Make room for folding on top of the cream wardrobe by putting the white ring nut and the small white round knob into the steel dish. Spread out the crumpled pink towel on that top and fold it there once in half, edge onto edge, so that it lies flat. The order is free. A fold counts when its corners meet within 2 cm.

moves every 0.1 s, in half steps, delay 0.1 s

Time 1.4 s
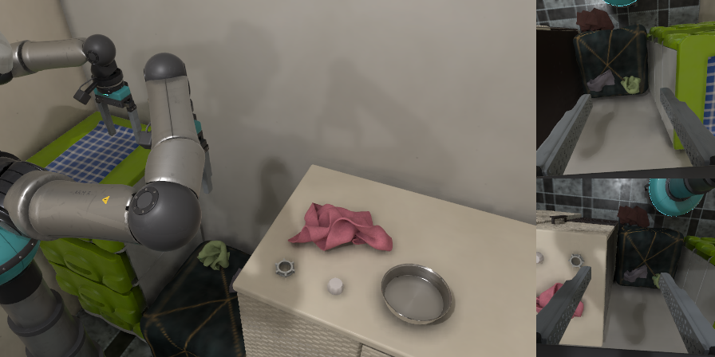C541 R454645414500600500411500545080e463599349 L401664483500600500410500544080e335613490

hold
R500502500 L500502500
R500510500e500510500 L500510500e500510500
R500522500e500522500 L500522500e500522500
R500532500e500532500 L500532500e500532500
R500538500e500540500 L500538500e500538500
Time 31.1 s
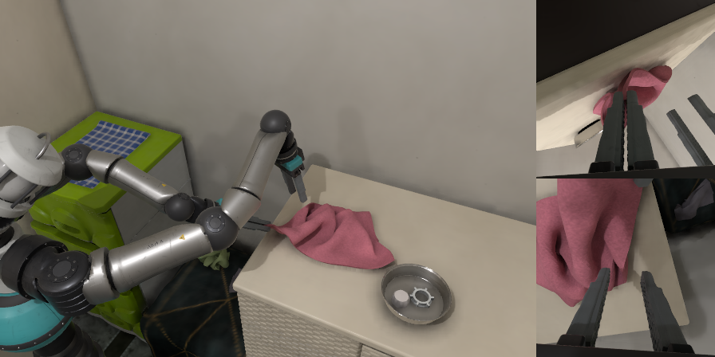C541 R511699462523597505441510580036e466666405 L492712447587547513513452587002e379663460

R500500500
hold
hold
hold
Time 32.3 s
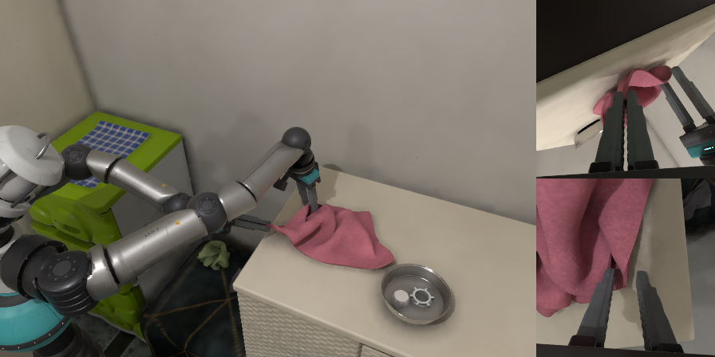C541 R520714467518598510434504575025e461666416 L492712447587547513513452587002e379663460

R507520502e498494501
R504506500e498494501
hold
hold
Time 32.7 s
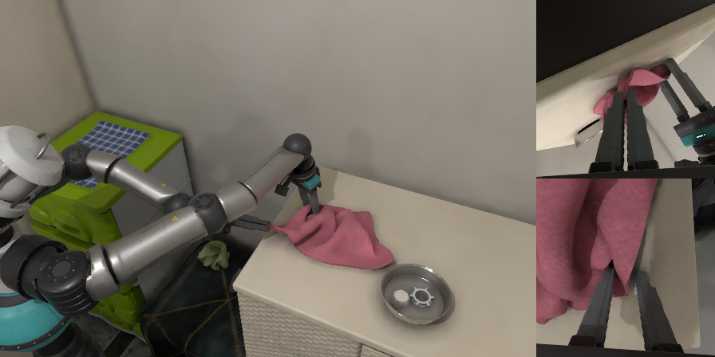C541 R521717468519598510435505575025e461666416 L492712447587547513513452587002e379663460

hold
hold
R500502500500500500475
hold
hold
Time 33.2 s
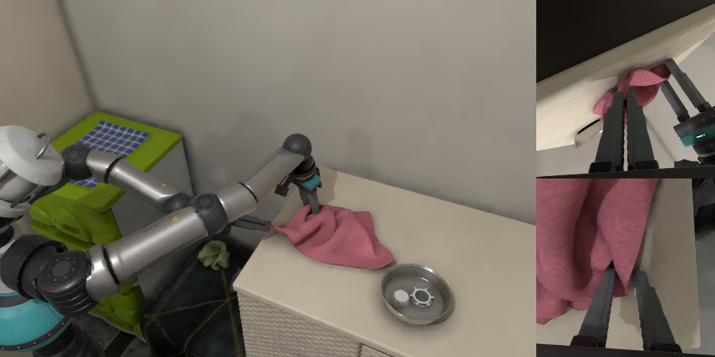C541 R521718468519598510435505576019e461666416 L492712447587547513513452587002e379663460

hold
hold
hold
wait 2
R503478492503506501500 L501480497510506498500e495494504
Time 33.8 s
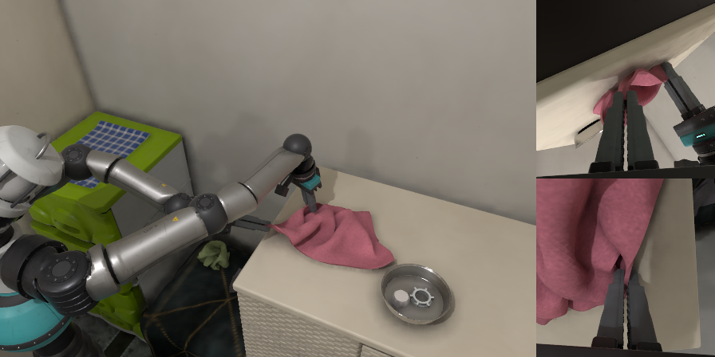C541 R521718468519598510435505576003e461666416 L492712447587547513513452587002e379663460

R507452484507514502500 L500456496520514496500e492482507
R509428473511520502500 L500434494531520497500e489462504
R510412466514524503500 L501418491538526494500e488440496
R511406457516526502500 L501414487540528493500e487434490
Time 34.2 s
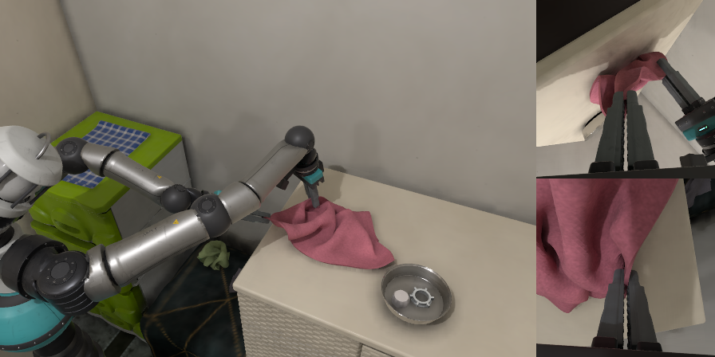C541 R523706463519597514443499582003e464663411 L492701446590542510521437575002e377659461

R509410451516528502500 L500420483541528495500e486438486
R508426448519530504500 L501432480549530494500e487446484
R505438451522530507500 L499446481557532493500
R504446449524530508500 L498452479563532491500
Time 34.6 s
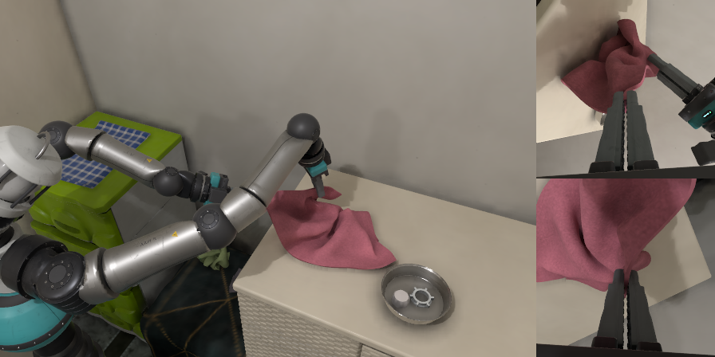C541 R525688453521595522462487592003e467656397 L492685442593535503531415542002e374645458

R505446447524532508500 L498454477563532491500
R505448440524532506500 L497456475563532491500
R504450438524530506500 L496456474561532491500
R502452439524530508500 L496456474561532491500
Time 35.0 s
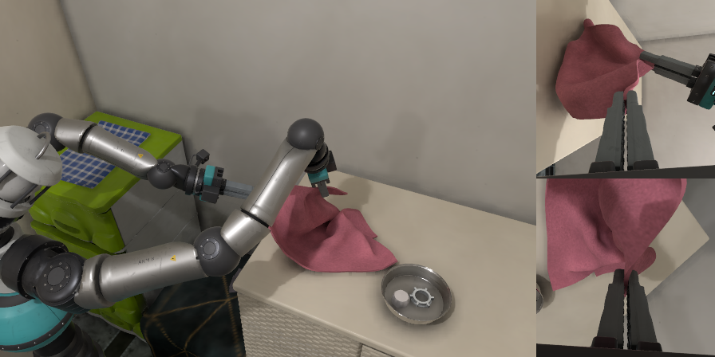C541 R526676440523591535486468594003e470656382 L491675437596529495528405490002e372638455

R501452442524530508500 L495458472564532492500
R499454442526528505500 L495460472563532491500
R496454441526524505500 L495460470563532491500
R496456441526520507500 L495458470564530488500
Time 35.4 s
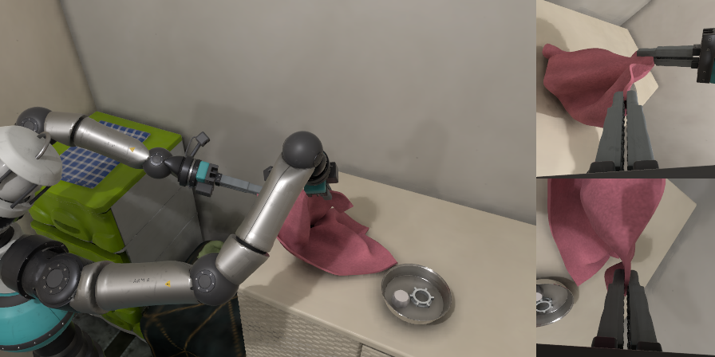C541 R525666427528584546507450586003e470658368 L490665431595527485514420442002e370632451

R495458444526516507500 L495458470564528488500
R494460446528514506500 L494460468564528488500
R492462447528514506500 L491462467564528488500
R491462450526514505500 L492464469562528489500
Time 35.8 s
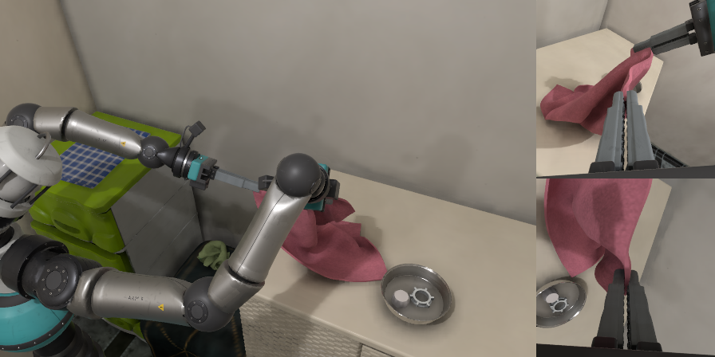C541 R524656415530575559520434573003e468662358 L489656424594528478492457410002e368627448

R493464454523514504500 L494464472558526488500
R494472464519512504500 L495474476546522491500
R496482474514508503500 L495482483532516494500
R497490486 L497490493516508498500
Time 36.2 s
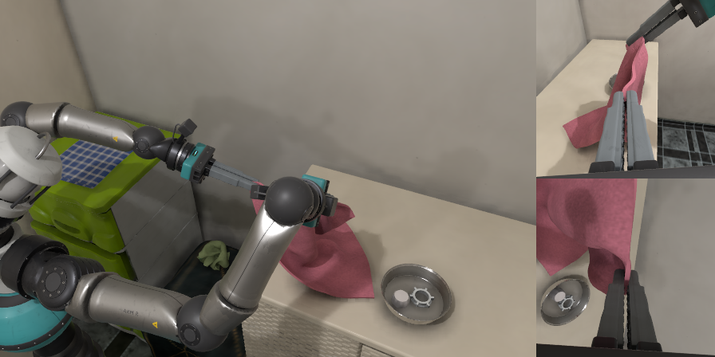C541 R523649406534566567528425559003e466665351 L488650418591530473473495404002e367625445

R499498496503500501500
hold
L502500499500500500500
hold
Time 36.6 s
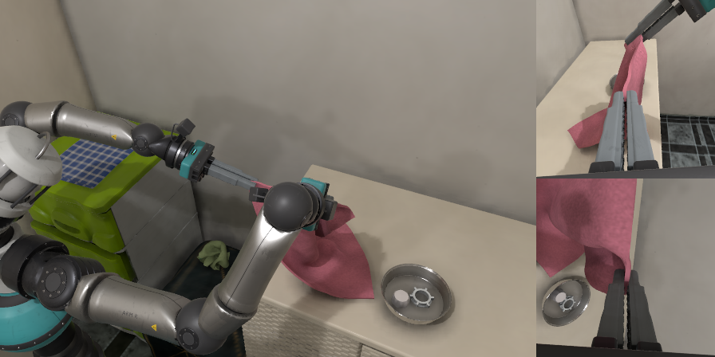C541 R522649405534564568529424558003e466665350 L487649418591531472471500404002e367624445

L500500500
hold
hold
hold
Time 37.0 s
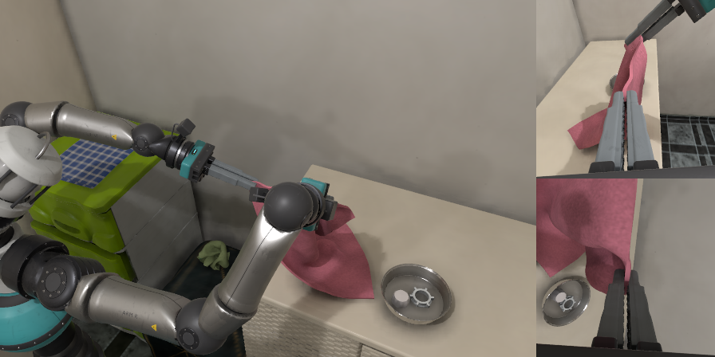C541 R522649405534564568529424558003e466665350 L488649418591531472471500404002e367624445

hold
hold
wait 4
R500498500502500499509
R504498499
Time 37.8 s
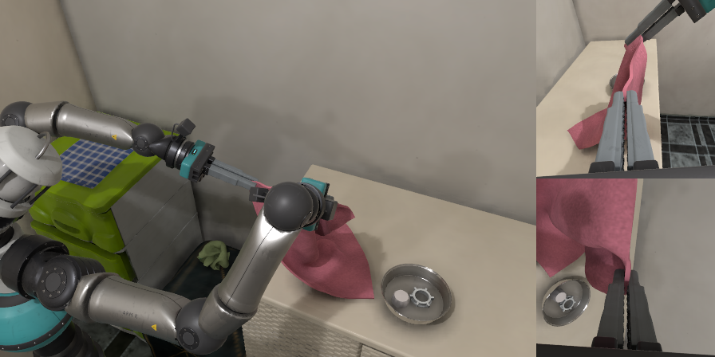C541 R522649405534565568529424558003e466665350 L488649418591531472471500404002e367624445

R515500494501502502509
R524502491
R531500490500500500500
R534500487
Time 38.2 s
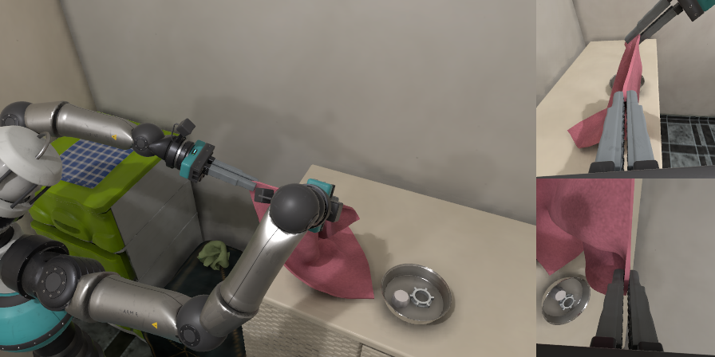C541 R525649404534564569530423557005e466664351 L488649417591531472471500404002e367624445

R534500487
R534500487
R534500489
R534502487
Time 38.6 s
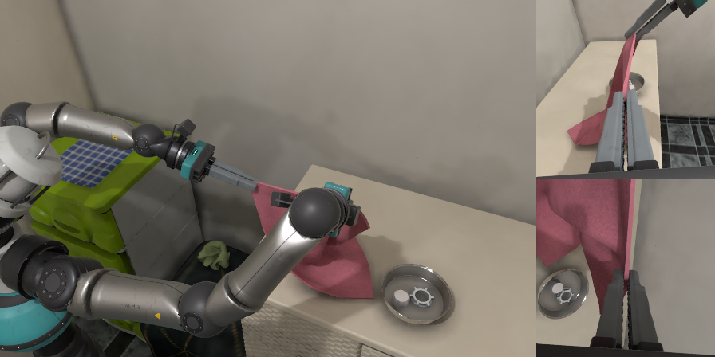C541 R532649401533564569529423557005e467660355 L488649417591531472471500404002e367625445

R524502491
R510500494
hold
hold
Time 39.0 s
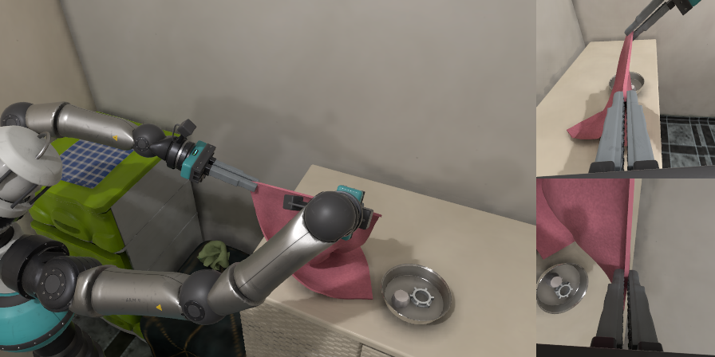C541 R536649400534564569529423557004e467657358 L488649417591531472471500404002e367625445

hold
hold
R504500499
hold
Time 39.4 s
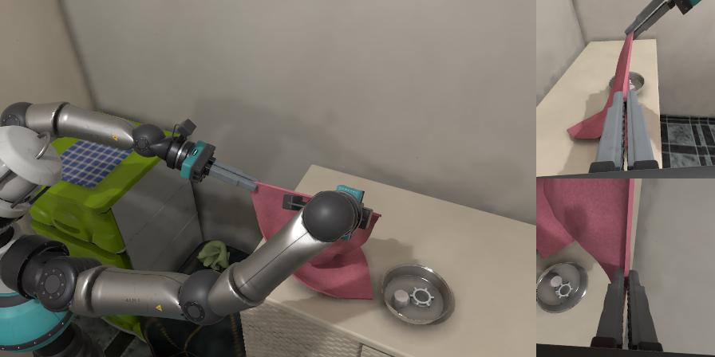C541 R536649400534564569529423557004e467657358 L488649417591531472471500404002e367625445

hold
hold
hold
hold
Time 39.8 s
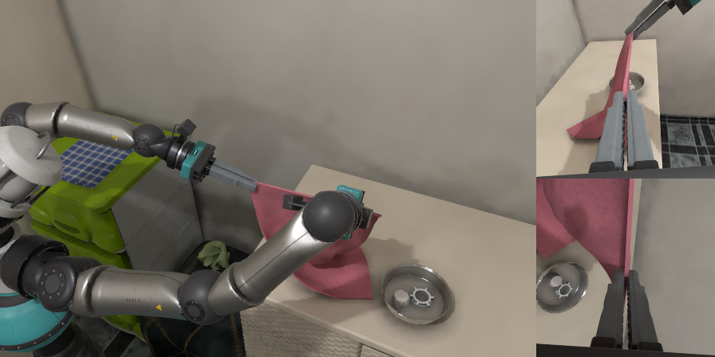C541 R536649400534564569529423557004e467657358 L488649417591531472471500404002e367625445

hold
hold
hold
hold
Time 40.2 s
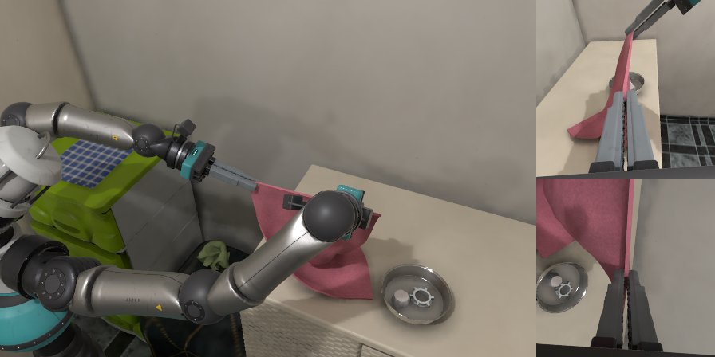C541 R536649400534564569529423557004e467657358 L488649417591531472471500404002e367625445

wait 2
R497488482505502496490 L490486487499502498500
R492472462512504493500 L486472469498506494500
R485456444518504491500 L481456452499508492500
R480446433521506488500 L479446442498510490500
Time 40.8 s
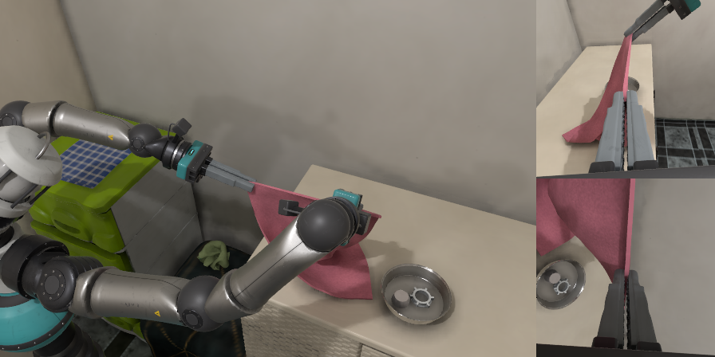C541 R535644395537559572527419552003e467658356 L486645413591528470468499405002e366624444

R478442427525506486500 L476440434496512491500
R477440423526506485500 L475436430496514489500
R478440427525506486500 L476438432496512489500
R478444431523506487500 L478442438496512489500
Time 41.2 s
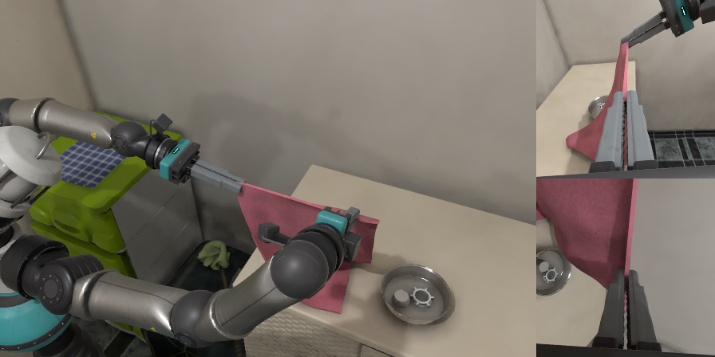C541 R529632379544541580520409536003e465660350 L482632398590520461461500408002e364620441

R483454445519504488500 L482452449496510491500
R489468461514504492500 L488466464498508494500
R495484481 L493482481
L495492493499502498500
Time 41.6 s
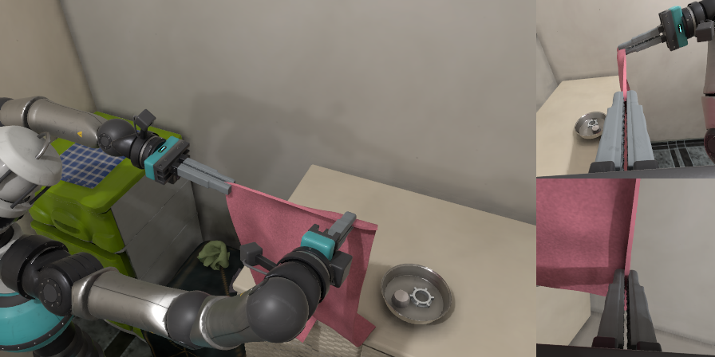C541 R526623369549528583515404524003e464658348 L479623389588515456455500411002e363618439

hold
hold
R501498497502500499500
R501494497 L498496501
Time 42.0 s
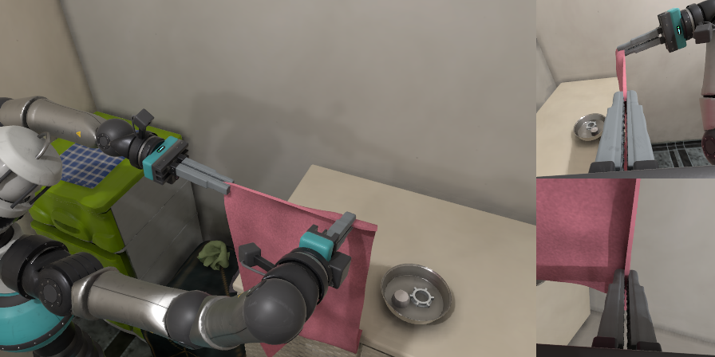C541 R526623368549528582515404524003e464658348 L479623388588514455455500411002e363618438

R500484500e499486496 L498484501e499484503
R500470500e498474494 L498468501e499468503
R500456500e499456498 L498456501e498458501
R502446499e498442505 L498448501e499458498
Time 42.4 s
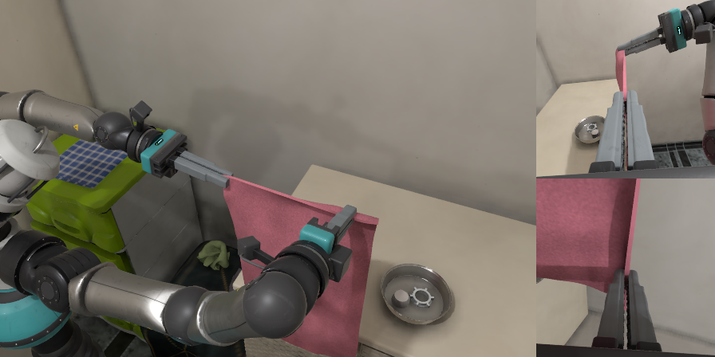C541 R526618368549528583514404524003e464654348 L479618388588514455455500411002e363615438

R502452499e499448503 L498452501e500460500
R499460498e500460500 L498458501e499460503
R501464497e501466497 L500462500e499460503
R502460499e499462498 L501460502e499460503
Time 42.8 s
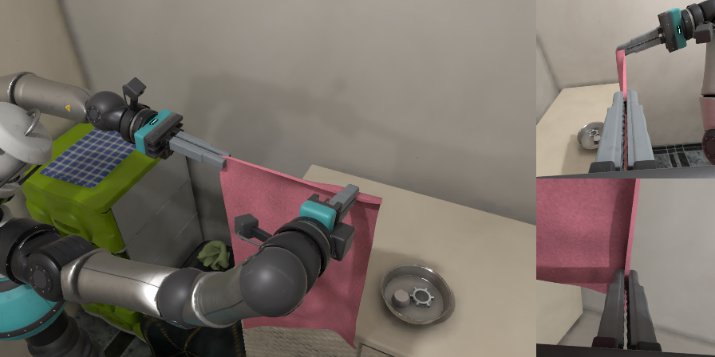C541 R526608368549528583514404524003e463643348 L479608388588514455455500411002e363606438

R502458499e500460500 L498460501e499460503
R500460500e500460500 L498460501e499460503
R500462500e500462500 L498460501e499460503
R502468499e501470497 L498466501e500462504
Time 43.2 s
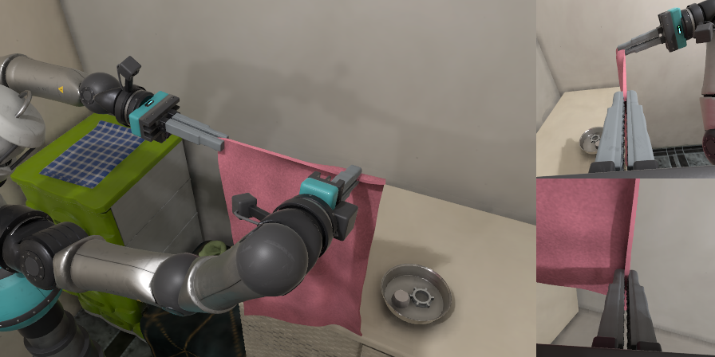C541 R526599368549528583514404524003e463634348 L479599388588514455455500411002e363597438

R502480499e502484493 L498478501e500468506
hold
hold
hold
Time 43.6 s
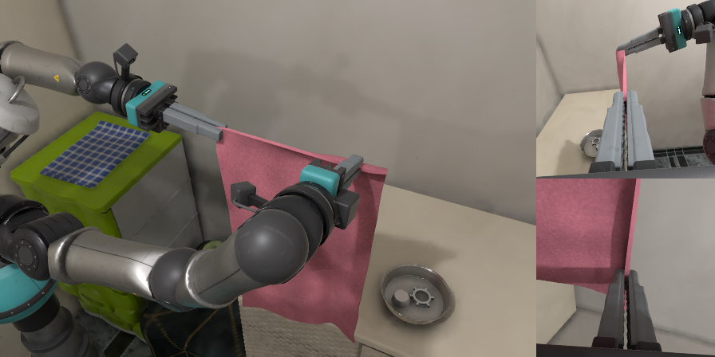C541 R526596368549528583514404524003e464630347 L479596388588514455455500411002e363590439

hold
R500498500
hold
hold
